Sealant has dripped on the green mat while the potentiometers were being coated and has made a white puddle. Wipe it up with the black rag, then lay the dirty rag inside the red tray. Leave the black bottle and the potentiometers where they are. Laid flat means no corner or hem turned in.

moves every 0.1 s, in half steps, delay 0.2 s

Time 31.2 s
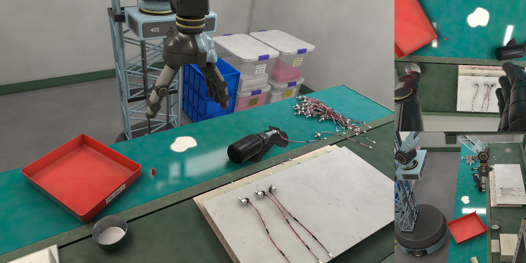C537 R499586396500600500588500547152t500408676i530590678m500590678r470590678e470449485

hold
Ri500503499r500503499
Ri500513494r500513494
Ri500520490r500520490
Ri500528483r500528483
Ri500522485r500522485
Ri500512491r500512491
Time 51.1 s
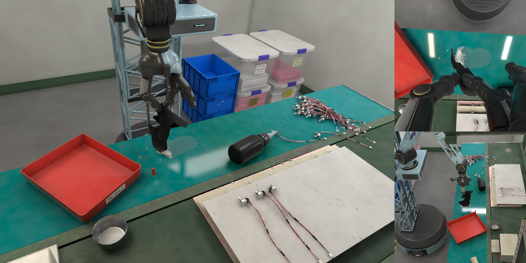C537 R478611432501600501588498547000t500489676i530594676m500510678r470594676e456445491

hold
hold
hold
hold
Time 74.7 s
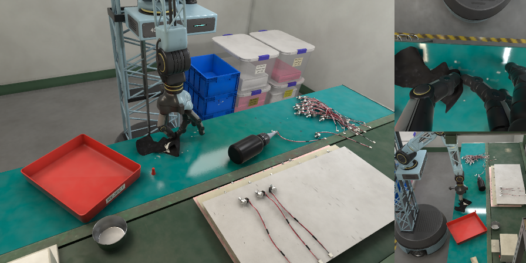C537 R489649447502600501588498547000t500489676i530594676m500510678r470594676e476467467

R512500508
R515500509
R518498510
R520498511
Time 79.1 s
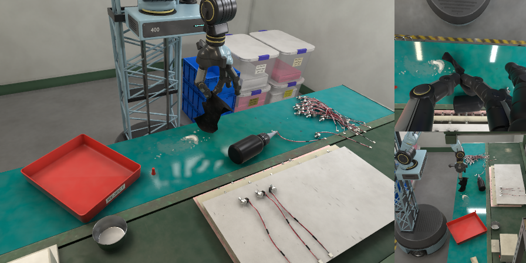C537 R520618465502600503589497546000t500489676i530594676m500510678r470594676e487443498

R467538480510502493500
R465538481510502493500
R466536483510500493500
R466536483510500493500
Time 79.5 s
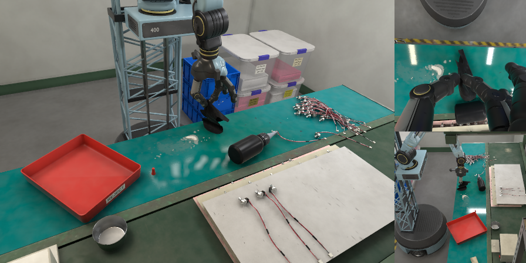C537 R515626462506599510589490545000t500489676i530594676m500510678r470594676e479450485

R468536482510502493500
R468538482508502494500
R468538482508502494500
R466538483509502496500
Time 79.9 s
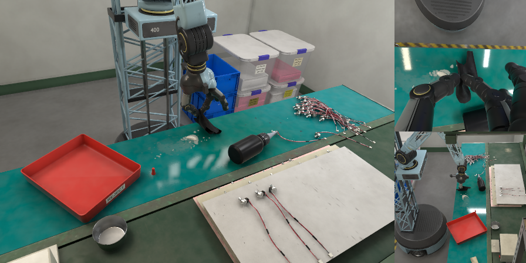C537 R507634458511598518588482544000t500489676i530594676m500510678r470594676e468459473

R466536483509500496500
R468536484508500494500
R471532485508502494500
R474528486509502496500
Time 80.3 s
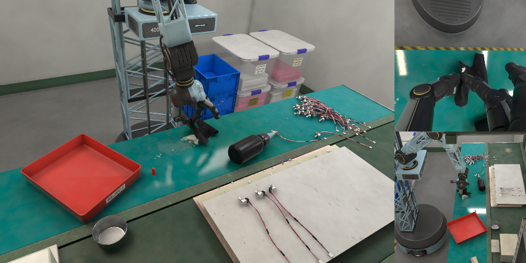C537 R500642455514596525588476542000t500489676i530594676m500510678r470594676e457469464

R479520488507500497500
R482516490505500496500
R483512492505502496500
R485512491505502496500
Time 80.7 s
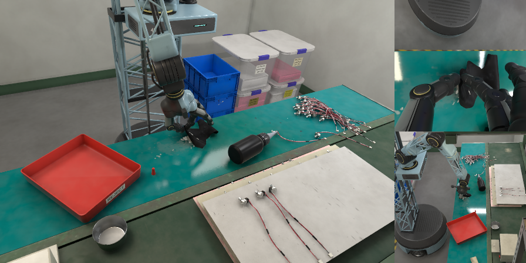C537 R495647452518594530587471540000t500489676i530594676m500510678r470594676e448476460

R484512490505502496500
R483512492
R491508495502500499500
R497502499502500499500
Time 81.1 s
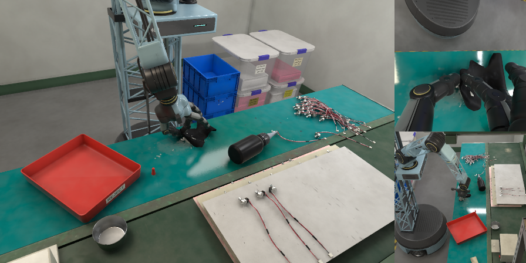C537 R492650450521592533587467538000t500489676i530594676m500510678r470594676e442480458

hold
R500502500
hold
hold
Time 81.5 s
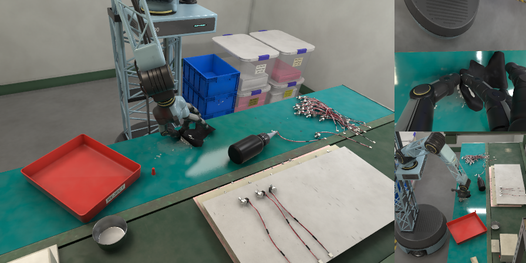C537 R492650450521592533587467537000t500489676i530594676m500510678r470594676e441481457

hold
hold
hold
hold
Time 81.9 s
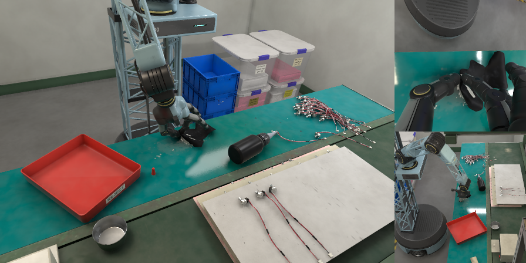C537 R492650450521592533587467537000t500489676i530594676m500510678r470594676e441481457

hold
hold
hold
hold
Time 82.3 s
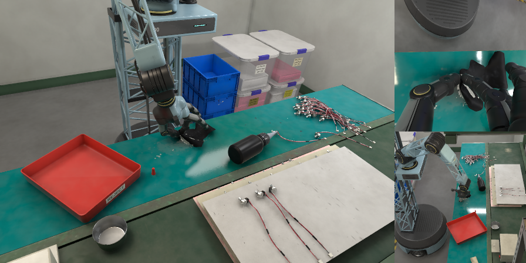C537 R492650450521592533587467537000t500489676i530594676m500510678r470594676e442481457

hold
hold
hold
hold
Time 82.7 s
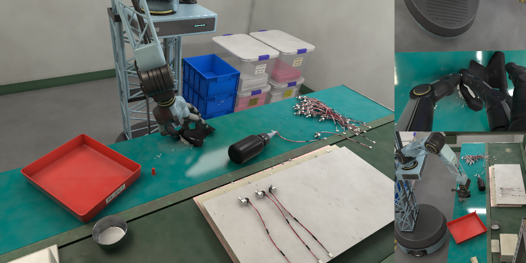C537 R492650450521592533587467537000t500489676i530594676m500510678r470594676e442481457

hold
hold
hold
hold
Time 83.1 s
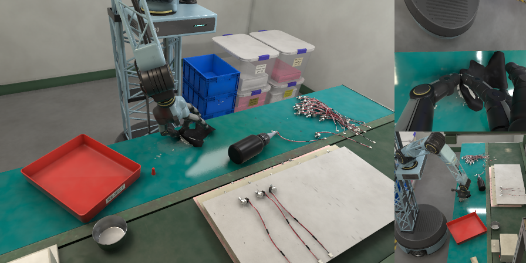C537 R492650450521592533587467537000t500489676i530594676m500510678r470594676e442481457

hold
hold
hold
hold
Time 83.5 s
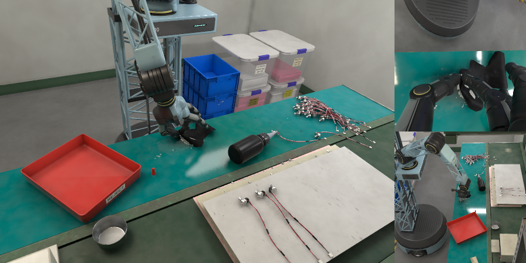C537 R492650450521592533587467537000t500489676i530594676m500510678r470594676e442481457

hold
hold
hold
hold
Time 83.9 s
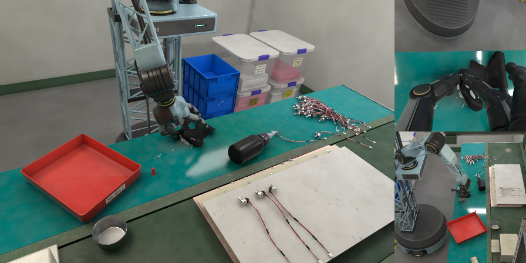C537 R492650450521592533587467537000t500489676i530594676m500510678r470594676e442481457

hold
hold
hold
hold
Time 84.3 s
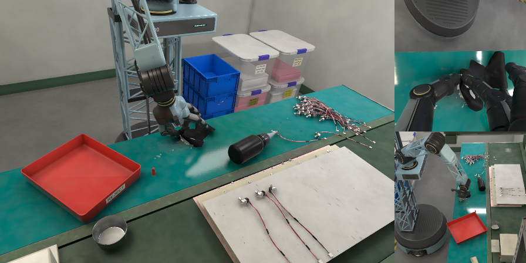C537 R492650450521592533587467537000t500489676i530594676m500510678r470594676e442481457

hold
hold
hold
hold
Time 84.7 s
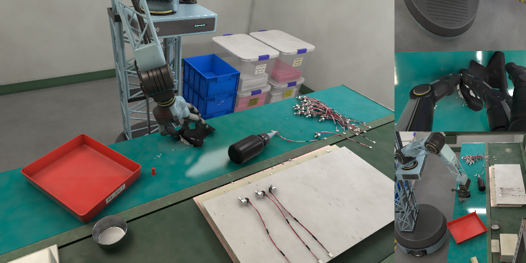C537 R492650450521592533587467537000t500489676i530594676m500510678r470594676e442481457

hold
hold
hold
hold
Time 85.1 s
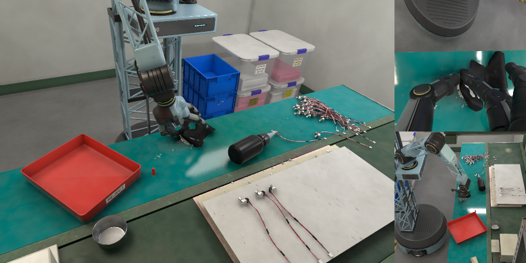C537 R492650450521592533587467537000t500489676i530594676m500510678r470594676e442481457

hold
hold
hold
hold
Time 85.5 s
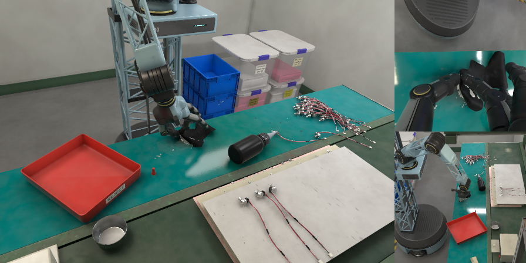C537 R492650450521592533587467537000t500489676i530594676m500510678r470594676e442481457

hold
hold
hold
hold
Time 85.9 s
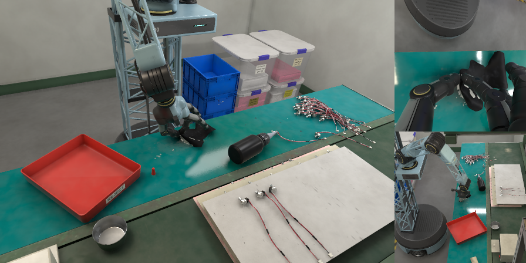C537 R492650450521592533587467537000t500489676i530594676m500510678r470594676e442481457

hold
hold
hold
hold
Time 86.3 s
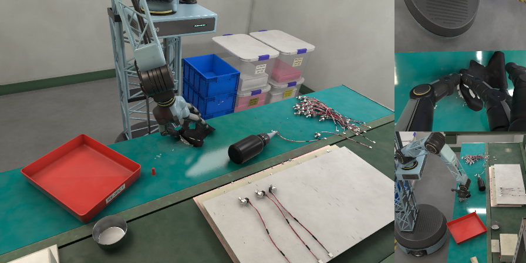C537 R492650450521592533587467537000t500489676i530594676m500510678r470594676e442481457

hold
hold
hold
hold
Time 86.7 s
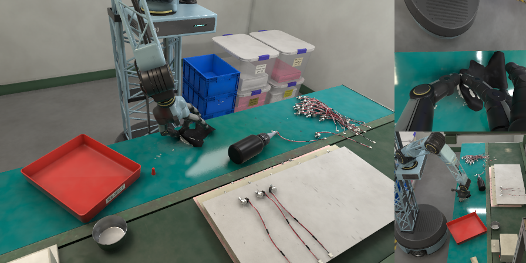C537 R492650450521592533587467537000t500489676i530594676m500510678r470594676e442481457

hold
hold
hold
hold
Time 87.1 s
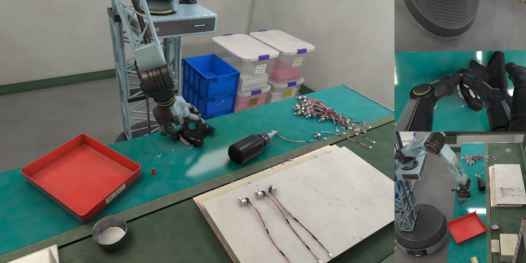C537 R492650450521592533587467537000t500489676i530594676m500510678r470594676e442481457

hold
hold
hold
hold
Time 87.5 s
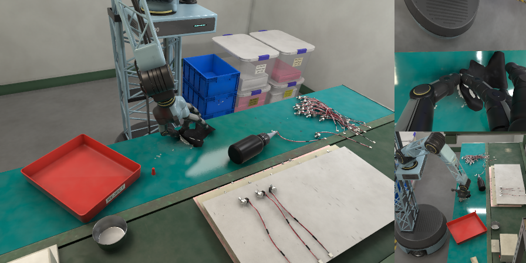C537 R492650450521592533587467537000t500489676i530594676m500510678r470594676e442481457

R500498500t500525486m500461476
R500494500t500521489m500467482
Rt500517492i500499501m500472486r500499501
Rt500512495i500496502m500481492r500496502
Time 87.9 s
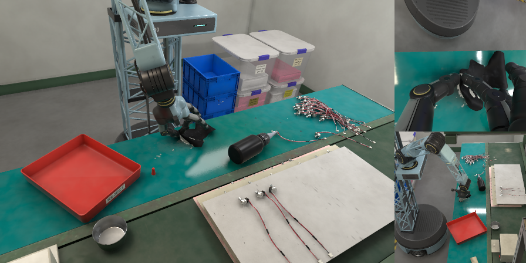C537 R492650450521592533587467537000t500489676i530594676m500510678r470594676e441480458

Rt500507497m500488495
Ri500499500r500499500
Ri500503499m500489496r500503499
Rt500507498i500506497r500506497
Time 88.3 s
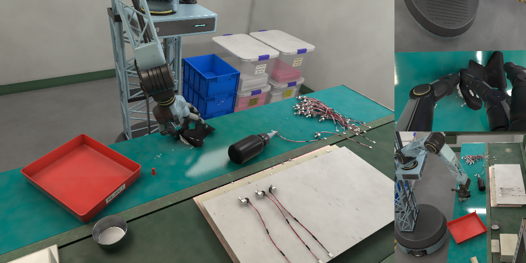C537 R492649450521592533587467537000t500488676i530591678m500511679r470591678e441480458

Ri500507497r500507497
Rt500506498i500506497m500490496r500506497
Ri500505497r500505497
Ri500504498r500504498
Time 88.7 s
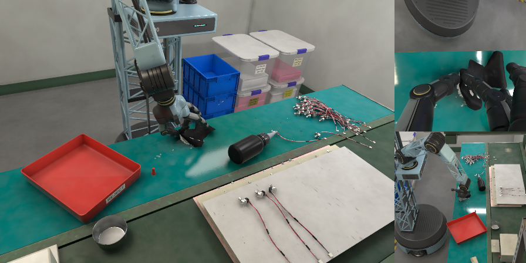C537 R492649450521592533587467537000t500488677i530598675m500511679r470598675e441480458

Ri500504498r500504498
hold
Ri500502499r500502499
hold
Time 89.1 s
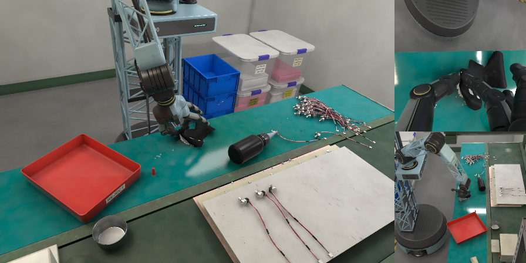C537 R492649450521592533587467537000t500488677i530603672m500511679r470603672e441480458

hold
hold
hold
Ri500501499r500501499
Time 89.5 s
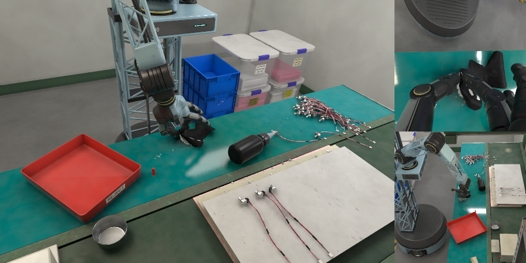C537 R492649450521592533587467537000t500488677i530604672m500511679r470604672e441480458

R499500498t500508497i500502499m500487495r500502499
R496500495t500512495i500501500m500481492r500501500
R492500493t500514493i500496502m500477489r500496502
R490498492i500493504r500493504
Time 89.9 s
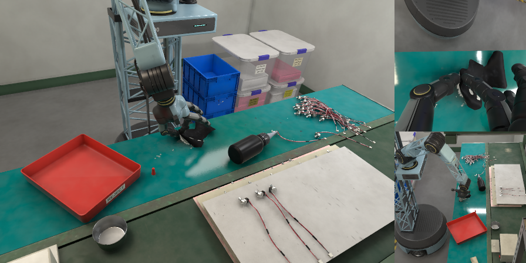C537 R491649449521592533587467537000t500488677i530605671m500511679r470605671e441480458

R490498492i500493503
R490500492i500494503r500494503
R491500489
R491500489i500497501
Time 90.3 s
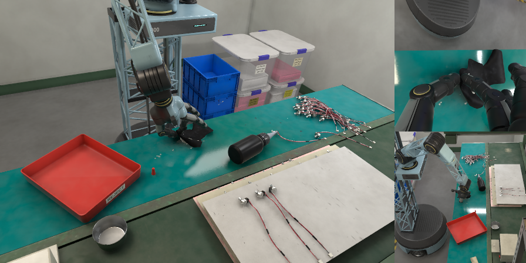C537 R489649448521592534587467537000t500488676i530598675m500510679r470598675e440481458

R490500492r500498501
R490500492
R490500492
R490500492
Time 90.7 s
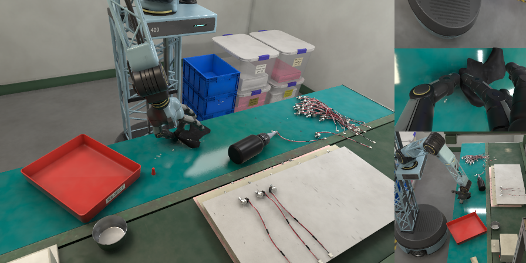C537 R487649445521592534587467537000t500488676i530595676m500510679r470595676e438481458

R490500492498500501500
R490500492496500502500
R487500491496500502500
R486500489497498503500
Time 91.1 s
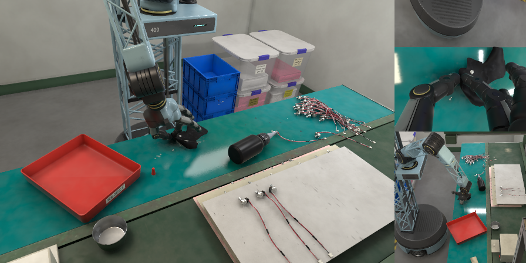C537 R484649443520592532587468538000t500488676i530595676m500510679r470595676e437481458

R486500489495498504500
R487498491495500504500
R485498491495500504500
R485498491495498504500
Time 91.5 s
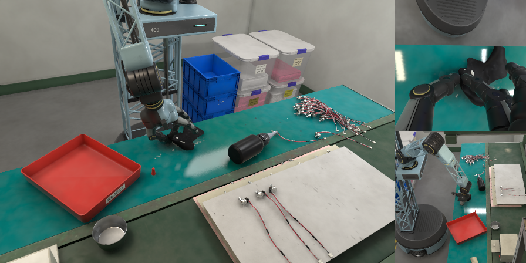C537 R481649441518594530587471539000t500488676i530595676m500510679r470595676e438480459

R487500491495498504500
R487500491495500504500
R487500491495500502500
R485500491495500502500
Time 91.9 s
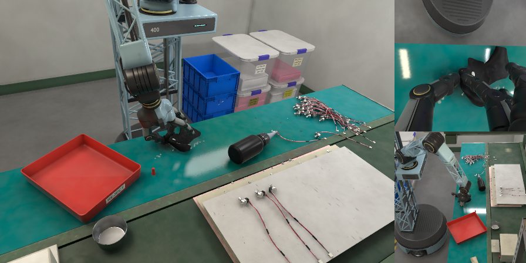C537 R478649439515595527588475541000t500488676i530595676m500510679r470595676e440478459

R485498491497500503500
R487498491497498503500
R486500489495498504500
R484500490495500504500e516492502
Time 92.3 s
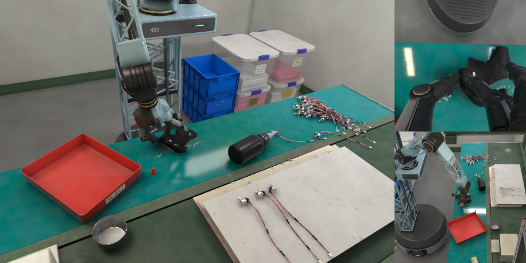C537 R475649437512596524588478542000t500488676i530595676m500510679r470595676e440477460

R487498491495500504500
R487498491495498504500
R485500491495498504500
R485500491495500504500
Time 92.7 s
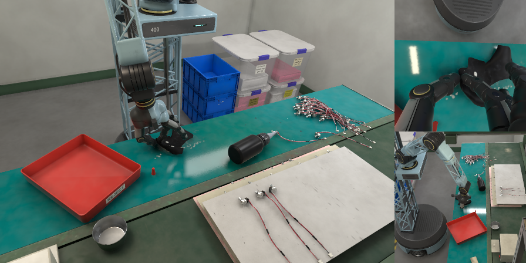C537 R472649435510597521588482543000t500488676i530595676m500510679r470595676e443476461

R487500491495500504500
R487498491495500504500
R487496491495498504500
R488494492495498504500
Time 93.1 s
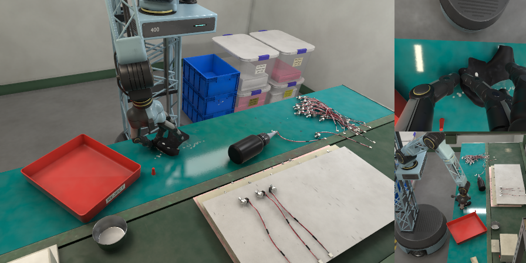C537 R469649432507598518589486544000t500488676i530595676m500510679r470595676e444475461

R486492493495500502500
R485486491493500503500
R488478492491498504500
R493472494491498504500
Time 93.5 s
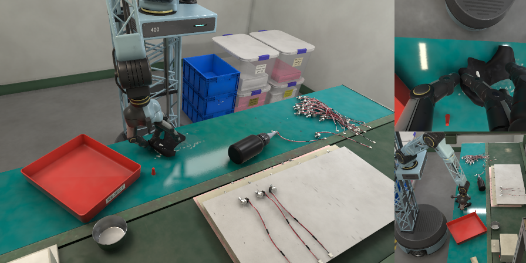C537 R465647430505599514589490545000t500488676i530595676m500510679r470595676e446472463

R494468496490500502500
R496466500492500501500
R497464499492500501500
R502464499492500501500
